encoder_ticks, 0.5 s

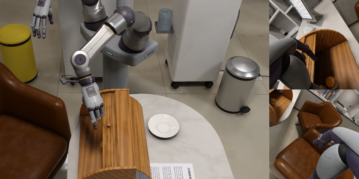R joints -37 17 112 -37 29 29, 471 -21 298, 0 0 -100, 86 51 0, 106, tips 16 -12 136, 28 115 137, 6 116 138, -18 116 134. L joints 8 43 75 -75 60 94, 641 508 190, -4 16 -99, -40 -91 -13, 38, tips 16 -10 137, 26 -92 138, 5 -36 98, -11 -30 88. Camera 1242 1202 1228, -56 -46 -68, -68 73 6
1630,2245,3321,1631,2383,2379,106,16,-12,136,28,115,137,6,116,138,-18,116,134,2139,2540,2897,1197,2736,3122,38,16,-10,137,26,-92,138,5,-36,98,-11,-30,88

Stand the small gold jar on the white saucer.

1629,2245,3321,1633,2383,2379,106,16,-12,136,28,115,137,6,116,138,-18,116,134,2125,2665,2791,1173,2811,2981,37,16,-11,136,26,-92,138,5,-37,99,-11,-30,88
